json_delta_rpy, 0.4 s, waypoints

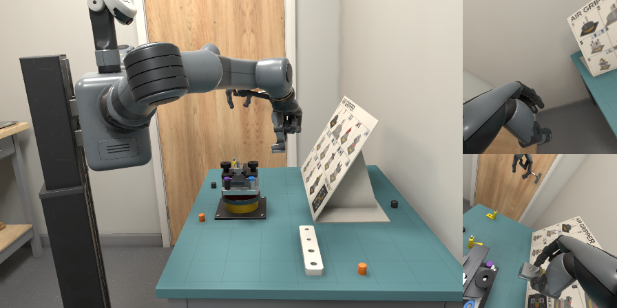R 480 -214 192, 0 -1 -100, 69 73 0, 9, tips 17 28 123, 25 61 125, 6 45 64, -14 43 56. L 515 289 225, 0 0 -100, -100 1 0, 41, tips 17 -18 124, 26 -76 125, 6 -76 125, -13 -40 66. Base. Camera 58 -1152 467, 26 92 -28, 95 -29 -6

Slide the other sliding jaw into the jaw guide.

{"right": {"position": {"x": -37.1, "y": 31.7, "z": -0.7}, "rotation": {"roll": 0.2, "pitch": 0.0, "yaw": 26.7}, "grip": 0.00, "thumb": {"thumb_x": 5.4, "thumb_y": 22.4, "thumb_z": -7.2}, "index": {"index_x": -2.0, "index_y": -23.0, "index_z": -10.0}, "middle": {"middle_x": 0.0, "middle_y": 0.0, "middle_z": -0.1}, "ring": {"ring_x": 0.1, "ring_y": 0.0, "ring_z": -0.1}}, "left": {"position": {"x": -0.1, "y": 0.0, "z": 0.0}, "thumb": {"thumb_x": 0.1, "thumb_y": 0.0, "thumb_z": 0.0}, "index": {"index_x": 0.1, "index_y": 0.1, "index_z": 0.0}, "middle": {"middle_x": 0.0, "middle_y": -0.4, "middle_z": 0.0}, "ring": {"ring_x": -0.2, "ring_y": -0.3, "ring_z": -0.3}}}
